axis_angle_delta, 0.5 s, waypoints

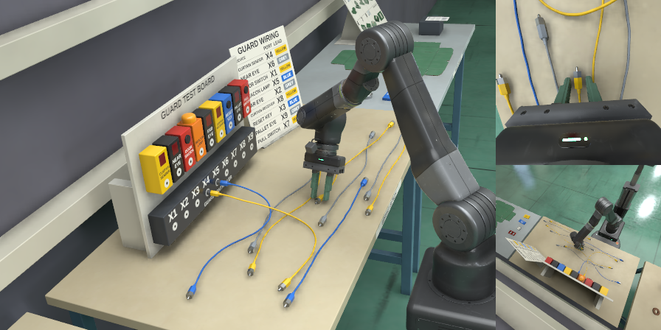R 486 -199 18, 5 37 -93, 99 -12 0, 28. Base. Camera -36 1201 914, 42 -78 -46, -90 -42 -10

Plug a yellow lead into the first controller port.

position: 0.0 0.0 0.0; rotation: 0.58 0.82 0.03 0.1; gripper: 0.0
base: 0.0 0.0 0.0
